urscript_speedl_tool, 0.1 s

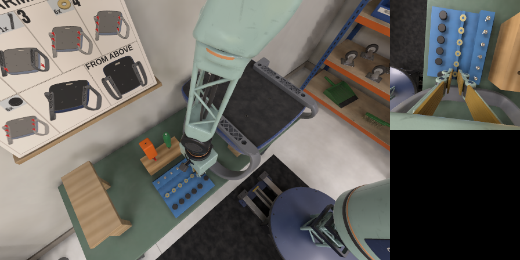R 6 800 253, 0 100 0, -62 0 78, 17. Base. Camera 841, -1 87 50, 100 1 0

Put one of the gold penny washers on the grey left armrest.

speedl(in_tool([-0.005, 0.003, -0.059, 0.00, 0.00, 0.00]), a=5)
rq_move(237)
set_base([0.000, 0.000, 0.00])
